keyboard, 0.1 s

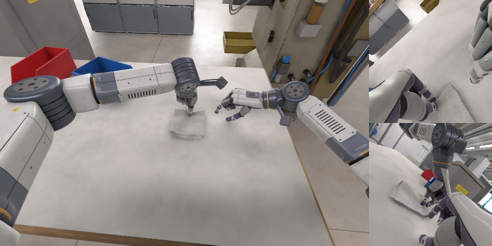R 139 455 460, -51 85 13, -82 -53 22, 22, tips 15 21 124, 15 72 126, 7 44 74, -10 40 66, -21 39 59. L 22 468 490, -1 99 -12, -9 -12 -99, 0, tips 14 -39 125, 16 -52 126, 7 -43 66, -10 -41 59, -21 -40 53. Base. Camera 488, 0 73 68, 100 0 0

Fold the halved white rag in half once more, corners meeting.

R> x1 L> thumb -1 13 5 index -2 -14 5 middle 0 0 3 ring 0 0 2 little 0 0 2
